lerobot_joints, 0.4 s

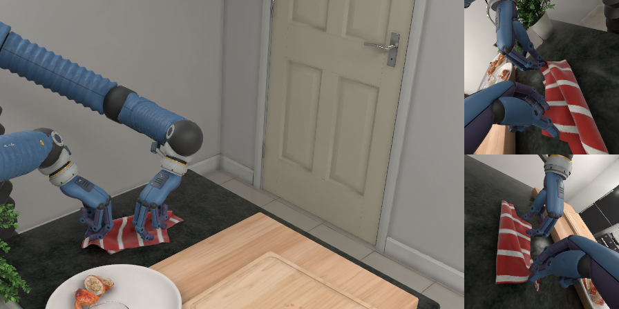R joints 100 64 -120 140 39 -74 97, 502 -271 966, -3 1 -100, 98 -17 -4, 0, tips 15 32 144, 24 46 143, 6 45 142, -9 34 61. L joints 61 7 -66 82 88 -85 -58, 639 -204 941, 2 3 -100, 58 81 4, 37, tips 15 -15 144, 24 -68 142, 6 -68 142, -9 -31 70. Torso joints 469. Camera 818 -1485 1777, 0 90 -44, 100 2 3
{"right_j1.pos": 99.9, "right_j2.pos": 64.1, "right_j3.pos": -120.3, "right_j4.pos": 139.9, "right_j5.pos": 39.3, "right_j6.pos": -74.4, "right_j7.pos": 97.3, "right_grip.pos": 0, "right_thumb_x.pos": 14.7, "right_thumb_y.pos": 31.9, "right_thumb_z.pos": 144.0, "right_index_x.pos": 23.8, "right_index_y.pos": 46.2, "right_index_z.pos": 142.7, "right_middle_x.pos": 6.1, "right_middle_y.pos": 44.5, "right_middle_z.pos": 142.2, "right_ring_x.pos": -8.8, "right_ring_y.pos": 33.8, "right_ring_z.pos": 61.4, "left_j1.pos": 61.2, "left_j2.pos": 7.2, "left_j3.pos": -66.3, "left_j4.pos": 82.1, "left_j5.pos": 87.9, "left_j6.pos": -85.1, "left_j7.pos": -58.5, "left_grip.pos": 32, "left_thumb_x.pos": 15.0, "left_thumb_y.pos": -15.4, "left_thumb_z.pos": 144.3, "left_index_x.pos": 23.7, "left_index_y.pos": -67.7, "left_index_z.pos": 142.4, "left_middle_x.pos": 6.1, "left_middle_y.pos": -68.0, "left_middle_z.pos": 141.9, "left_ring_x.pos": -8.7, "left_ring_y.pos": -31.5, "left_ring_z.pos": 70.2, "t1.pos": 468.7}

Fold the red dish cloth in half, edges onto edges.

{"right_j1.pos": 99.9, "right_j2.pos": 64.1, "right_j3.pos": -120.3, "right_j4.pos": 139.9, "right_j5.pos": 39.3, "right_j6.pos": -74.4, "right_j7.pos": 97.2, "right_grip.pos": 0, "right_thumb_x.pos": 15.6, "right_thumb_y.pos": 38.9, "right_thumb_z.pos": 143.8, "right_index_x.pos": 22.8, "right_index_y.pos": 42.9, "right_index_z.pos": 141.3, "right_middle_x.pos": 5.9, "right_middle_y.pos": 41.4, "right_middle_z.pos": 140.5, "right_ring_x.pos": -8.9, "right_ring_y.pos": 33.7, "right_ring_z.pos": 61.5, "left_j1.pos": 60.5, "left_j2.pos": 7.1, "left_j3.pos": -66.7, "left_j4.pos": 81.6, "left_j5.pos": 87.3, "left_j6.pos": -84.5, "left_j7.pos": -59.4, "left_grip.pos": 33, "left_thumb_x.pos": 15.1, "left_thumb_y.pos": -14.9, "left_thumb_z.pos": 144.2, "left_index_x.pos": 23.6, "left_index_y.pos": -67.8, "left_index_z.pos": 142.4, "left_middle_x.pos": 5.9, "left_middle_y.pos": -68.5, "left_middle_z.pos": 141.9, "left_ring_x.pos": -8.7, "left_ring_y.pos": -31.4, "left_ring_z.pos": 70.2, "t1.pos": 468.7}
